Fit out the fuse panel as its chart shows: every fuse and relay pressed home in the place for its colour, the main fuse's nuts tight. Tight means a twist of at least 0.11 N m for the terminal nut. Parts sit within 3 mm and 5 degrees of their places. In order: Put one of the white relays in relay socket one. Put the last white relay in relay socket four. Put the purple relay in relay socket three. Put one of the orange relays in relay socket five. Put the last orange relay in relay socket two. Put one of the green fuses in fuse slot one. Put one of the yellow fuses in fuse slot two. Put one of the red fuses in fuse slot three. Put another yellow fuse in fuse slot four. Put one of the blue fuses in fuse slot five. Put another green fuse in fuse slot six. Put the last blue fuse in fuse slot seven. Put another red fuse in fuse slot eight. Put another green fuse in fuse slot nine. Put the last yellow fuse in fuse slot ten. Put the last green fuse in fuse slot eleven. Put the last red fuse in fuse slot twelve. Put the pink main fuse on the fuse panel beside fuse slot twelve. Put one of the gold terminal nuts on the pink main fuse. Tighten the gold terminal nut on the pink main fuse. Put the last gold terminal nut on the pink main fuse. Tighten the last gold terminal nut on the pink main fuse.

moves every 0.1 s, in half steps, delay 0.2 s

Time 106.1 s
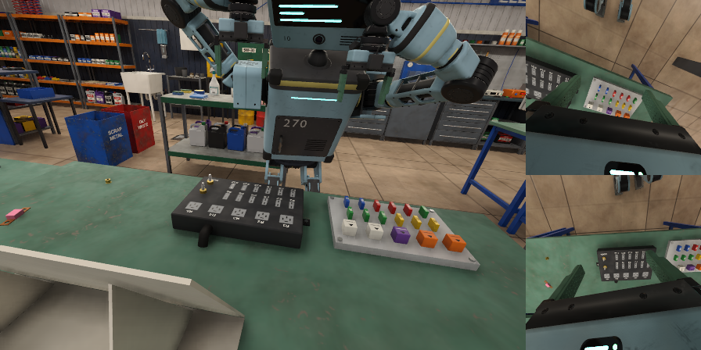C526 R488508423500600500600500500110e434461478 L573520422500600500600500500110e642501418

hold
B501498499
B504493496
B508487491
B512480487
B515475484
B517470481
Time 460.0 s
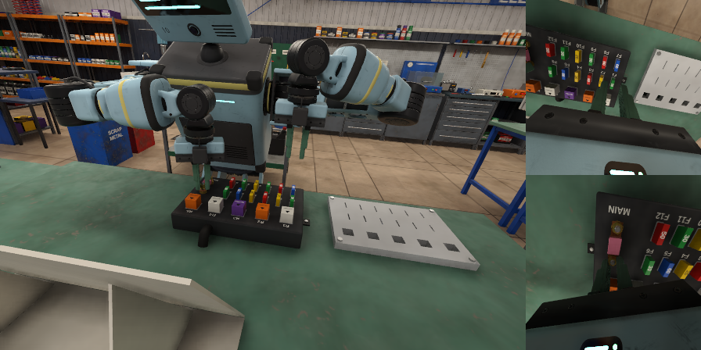C526 R467573381500600500599500514013e391526393 L524549381500600500598500483021e594518405

R498498500500562500500
R498498500500558500500
R498498500500552500500e496492501
R498498500500546500500
R500498500500528500500
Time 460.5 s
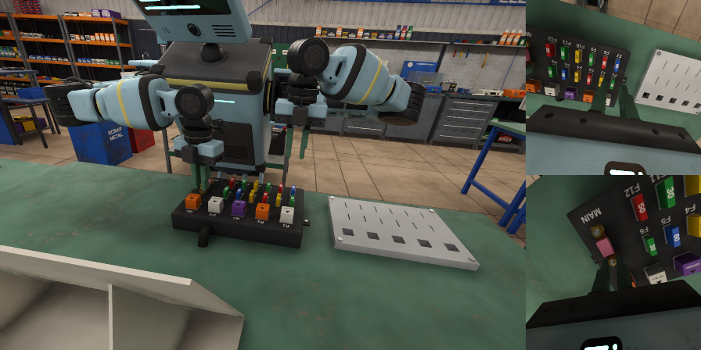C526 R466573381500600500590500457013e390526393 L524549381500600500598500483021e594518405

hold
hold
R502498500500498500514
R502498500500498500507
hold
hold
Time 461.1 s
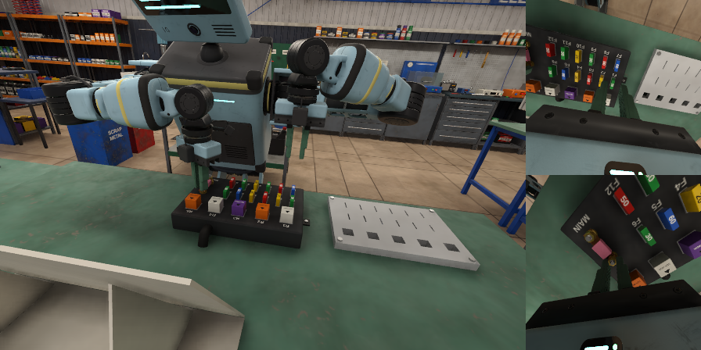C526 R466573381500600500579500439013e390525393 L524549381500600500598500483021e594517405

hold
hold
R498500500500496500500
R500500500500478500500
R502500500500454500500
R504500499500434500500
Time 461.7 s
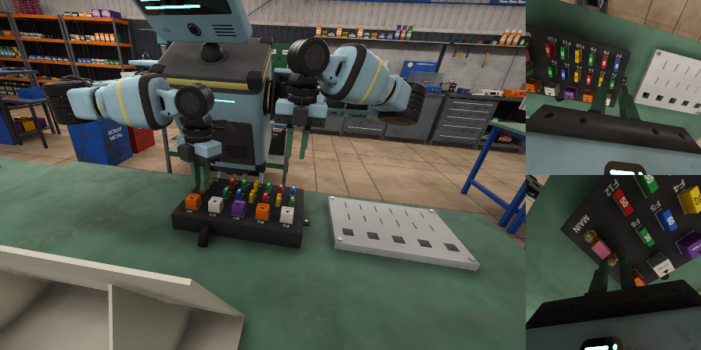C526 R466573381500600500580500440020e390525393 L524549381500600500598500483021e594517405

R504500499500422500500
R504502499500416500500
R504502501500416500500
R504500501500426500500
R502500502500442500500
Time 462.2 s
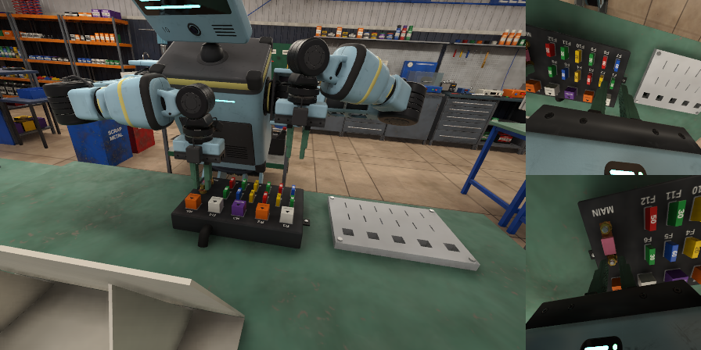C526 R467573380500600500600500496020e391525393 L524549381500600500598500483021e594517405

R502500500500466500500
R500500500
hold
R500500500500500500490
hold
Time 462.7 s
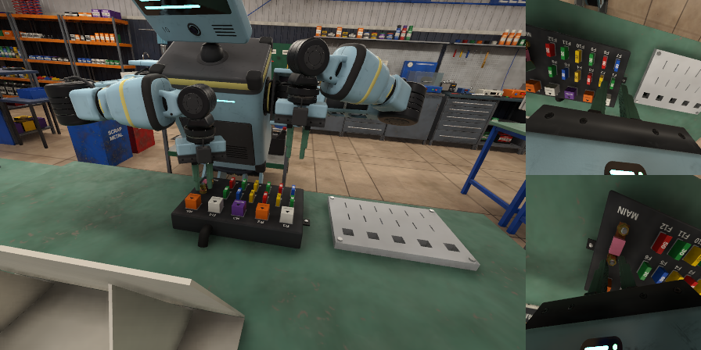C526 R467573381500600500592500538020e391525393 L524549381500600500598500483021e594517405

hold
hold
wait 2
R500500500500520500500
R500500500500542500500
R498500500500554500500
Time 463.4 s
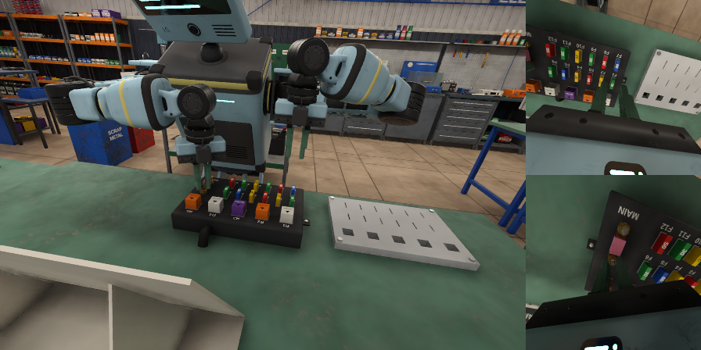C526 R467573381500600500592500539013e391525393 L524549381500600500598500483021e594517405

R498500500500562500500
R498500500500566500500
R498500500500564500500
R498500500500560500500
R498500500500558500500
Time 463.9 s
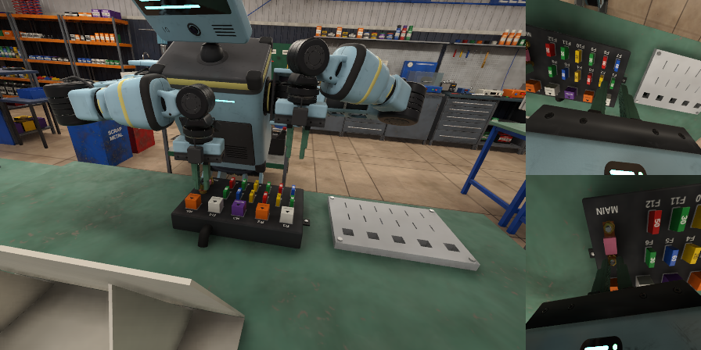C526 R466573380500600500599500489013e391526393 L524549381500600500598500483021e594517405

R498500500500554500500
R498500500500546500500
R500500500500528500500
hold
hold
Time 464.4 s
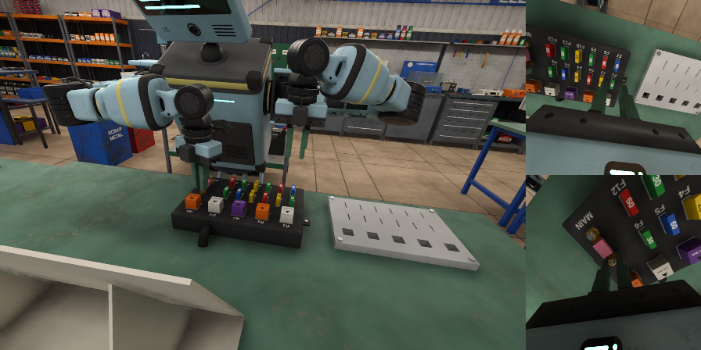C526 R466573381500600500582500442013e390526393 L524549381500600500598500483021e594517405

R500500500500500500515
R500500500500500500507
hold
hold
R500500500500496500500
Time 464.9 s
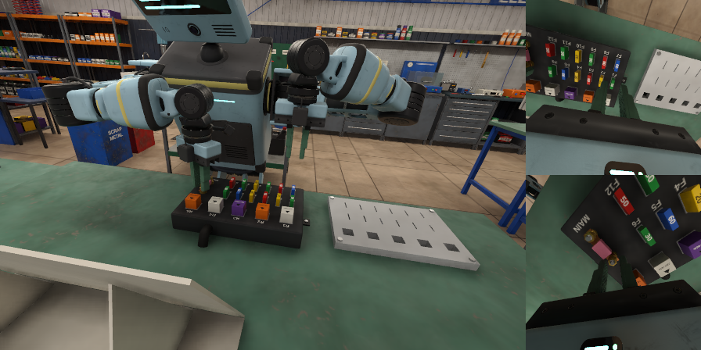C526 R466573381500600500579500439025e390526393 L524549381500600500598500483021e594517405

R502500500500476500500
R504500499500454500500
R504500497500434500500
R504500497500422500500
R504500499500416500500
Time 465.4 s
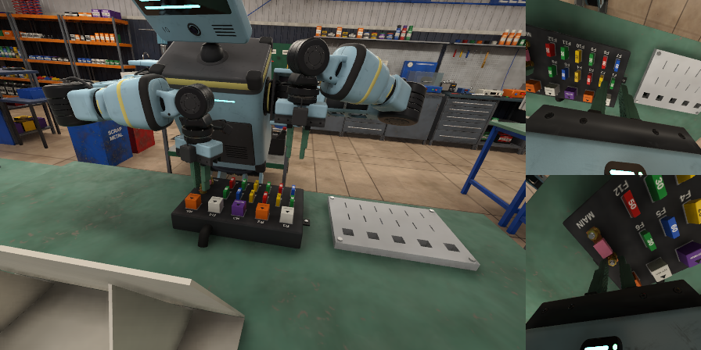C526 R466573381500600500589500454020e390526393 L524549381500600500598500483021e594517405

R504500501500418500500
R504500501500426500500
R502500502500442500500
R502500500500468500500
R500500500500488500500
